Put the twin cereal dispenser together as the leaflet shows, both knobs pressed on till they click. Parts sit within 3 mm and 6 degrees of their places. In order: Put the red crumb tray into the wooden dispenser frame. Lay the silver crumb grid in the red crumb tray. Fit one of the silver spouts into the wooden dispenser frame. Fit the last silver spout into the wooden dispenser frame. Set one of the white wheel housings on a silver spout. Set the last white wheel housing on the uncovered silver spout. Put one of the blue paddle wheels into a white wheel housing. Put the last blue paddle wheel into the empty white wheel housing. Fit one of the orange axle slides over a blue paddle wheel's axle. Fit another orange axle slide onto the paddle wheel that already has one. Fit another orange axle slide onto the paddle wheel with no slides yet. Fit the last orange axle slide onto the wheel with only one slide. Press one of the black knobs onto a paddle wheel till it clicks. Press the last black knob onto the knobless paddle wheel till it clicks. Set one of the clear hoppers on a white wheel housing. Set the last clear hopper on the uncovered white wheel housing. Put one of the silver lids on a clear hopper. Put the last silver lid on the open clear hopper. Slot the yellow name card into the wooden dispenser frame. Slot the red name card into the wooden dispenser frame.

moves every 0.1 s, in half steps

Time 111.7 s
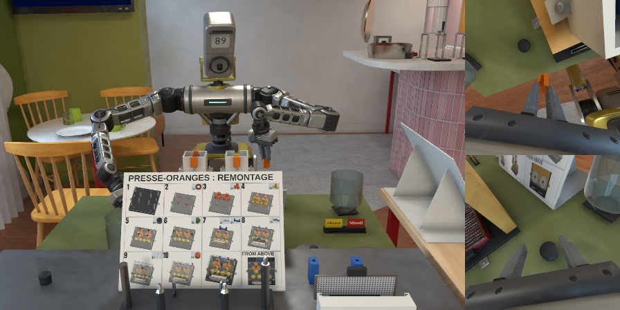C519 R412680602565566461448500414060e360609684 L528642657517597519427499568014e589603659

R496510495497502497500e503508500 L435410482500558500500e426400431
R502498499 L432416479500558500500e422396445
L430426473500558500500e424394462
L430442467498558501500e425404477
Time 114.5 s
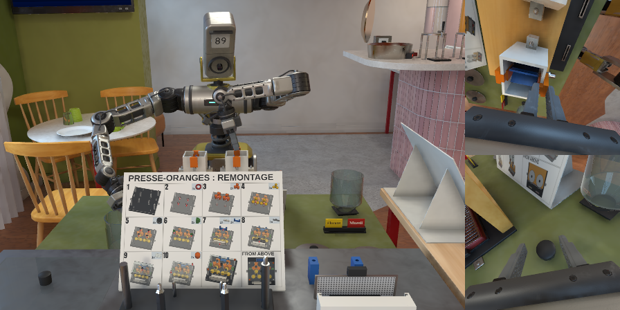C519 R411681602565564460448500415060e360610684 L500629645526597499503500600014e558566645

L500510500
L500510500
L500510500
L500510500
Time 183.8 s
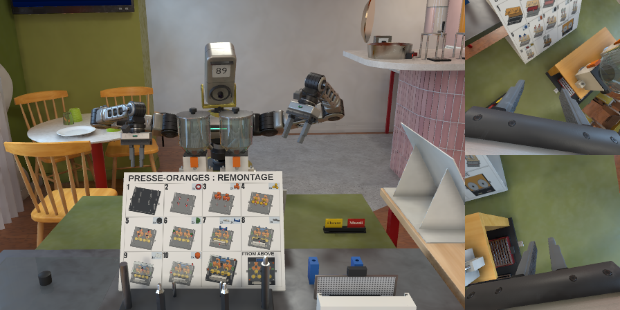C519 R404641633499596470400500503022e355607697 L550613609462588472435496576065e600598679

L572602465509460489504e518528519
L569602467509458489500e514528514
L568602469509458489500e511528507
L569604470509458492500e510526505
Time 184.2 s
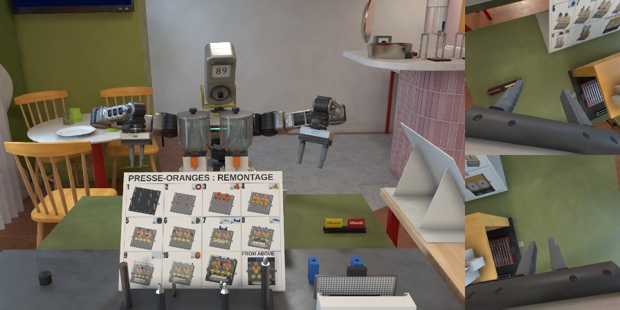C519 R404640632499596470400500503022e355607697 L565635602478593470415497552069e603604682

L572604473509458492500
L572606476509456492500
L566608479508456494500
L558612482507458496500
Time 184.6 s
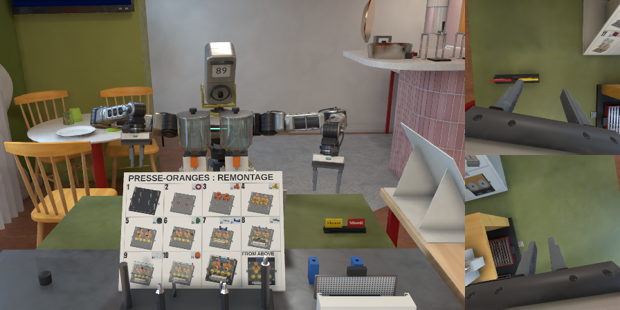C519 R404641633499596470400500503022e355607697 L580658597492595471403498523069e604610682

L549612487507462496500
L532594491507472496500e494516484
L520572496506480498500e494508487
L509538498
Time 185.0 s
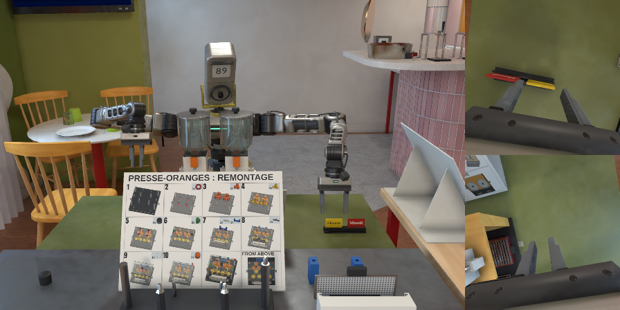C519 R404641632499596470400500503022e355607697 L586676595499597475400499503069e603613679

L503512500500496500500
hold
hold
L499516498
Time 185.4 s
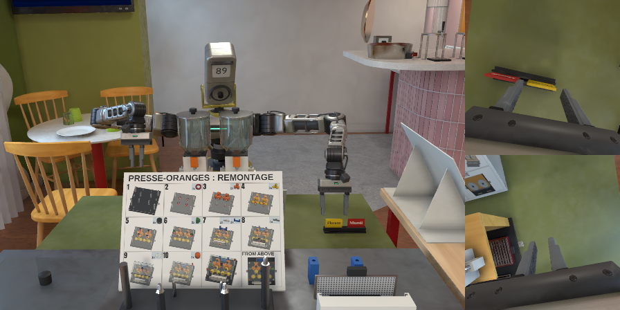C519 R404641632499596470400500503022e355607697 L586677595499597475400499503069e603614678

L497534500499500498500
L497540500
L500534500
L500520500
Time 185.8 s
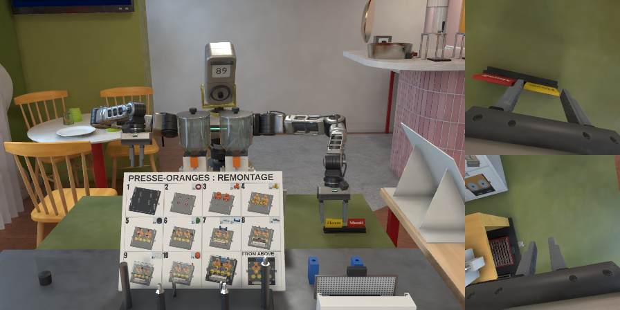C519 R404641632499596470400500503022e355607697 L586684595499597475400500503069e603616677

hold
hold
L500500500500502500483
hold
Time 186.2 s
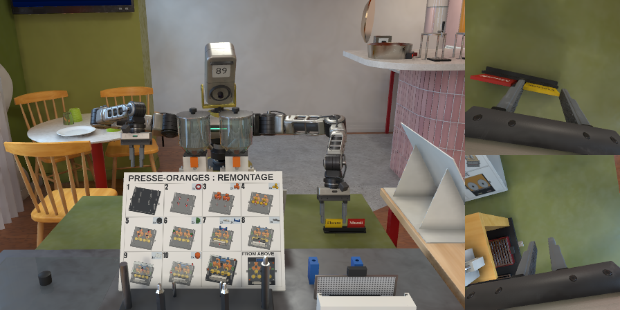C519 R404641632499596470400500503022e355607697 L586685595499597474400500503059e603616677

hold
hold
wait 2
L500486503500500500490
L500470503
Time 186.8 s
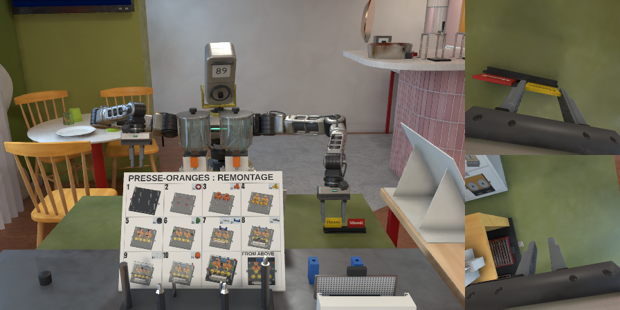C519 R404641632499596470400500503022e355607697 L586683595499597474400500503059e603616678

L500462500
L496460501
L473452512
L448444525e503476513
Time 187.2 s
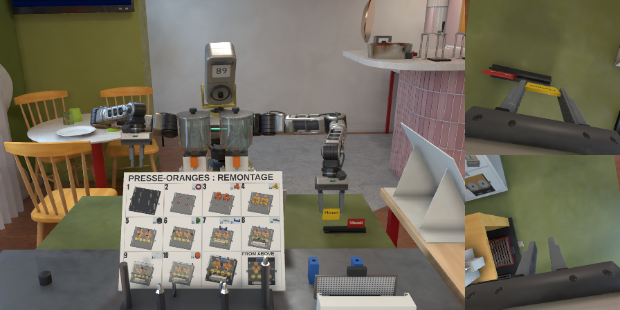C519 R404641632499596470400500503022e355607697 L582673597499597474400500503059e604614679

L424446538e503478513
L411452544
L407458548
L411460546
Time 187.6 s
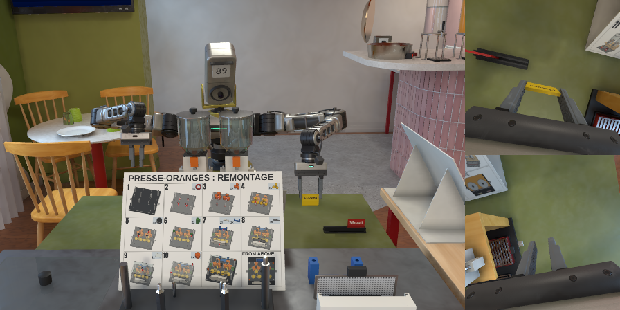C519 R404641632499596471400500503022e355607697 L564663606499597474400500503059e604610681

L426468539
L442476528
L466486516
hold
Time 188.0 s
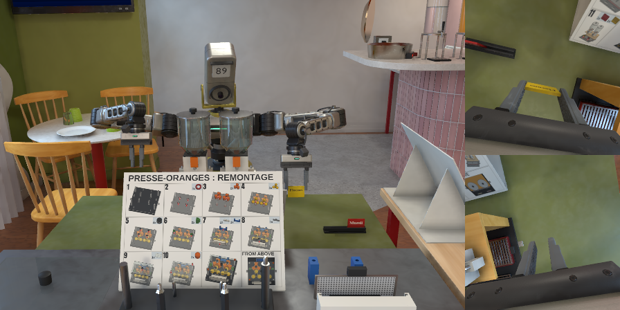C519 R404641632499596470400500503022e355607697 L554659612499597474400500503059e603608679

hold
hold
B499500500
B491500500
B477500500
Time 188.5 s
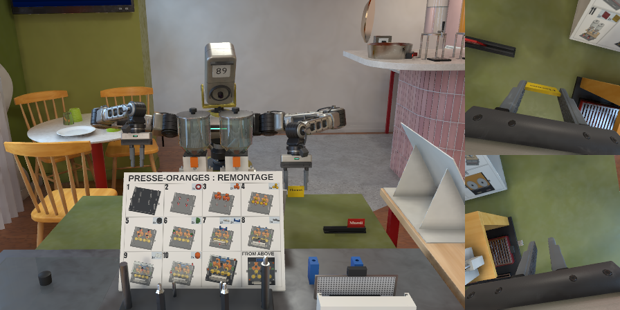C519 R404641634499596471400500503022e355607698 L554659613499597475400500503059e603608680

B461500500
B450500500
B445500500
B447500500
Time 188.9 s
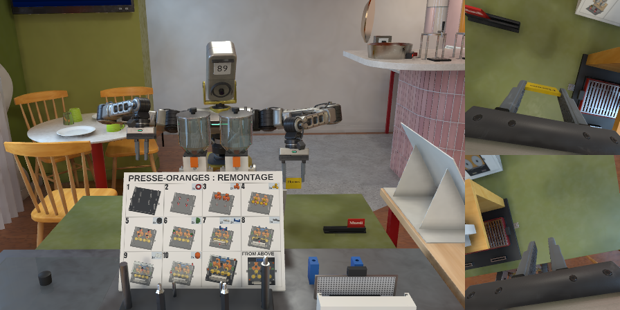C519 R405641656499596470400500503022e355607718 L555659635499597474400500503059e603608700

B456500500
B469500500
B485500500
hold
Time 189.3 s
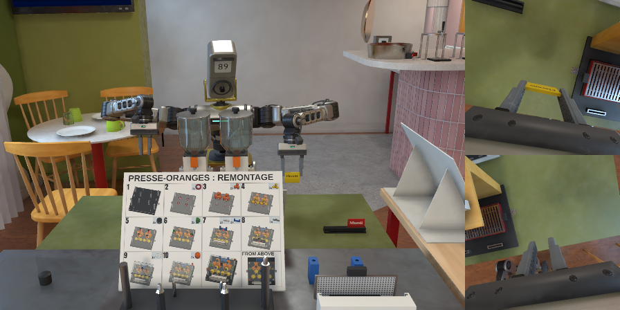C519 R405640668499595470400500503022e356607732 L555659647499597474400500503059e604608714

hold
hold
hold
hold
